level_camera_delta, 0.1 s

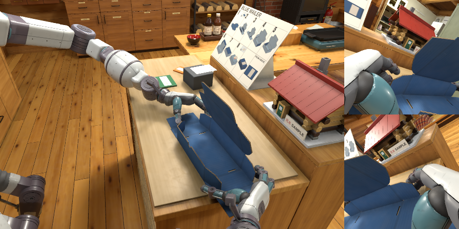R 170 569 486, -34 37 86, 93 0 36, 119, tips 21 -31 141, 30 147 142, 5 147 143. L 83 574 775, 32 44 -84, -95 20 -26, 100, tips 26 2 155, 31 -137 150, 6 -102 154. Base. Camera 1388, 0 57 82, 100 1 0

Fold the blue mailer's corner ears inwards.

R502500499500499500500t501499500i500501499m500500500 L500504499500500499499t494499499i500500500m500501500 B500500500
